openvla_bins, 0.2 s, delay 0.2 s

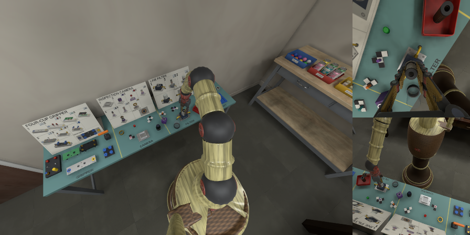R 71 -56 1201, 0 53 85, 85 45 -28, 31. Camera 1063, 0 -54 -84

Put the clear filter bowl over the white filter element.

128 128 128 128 128 128 96
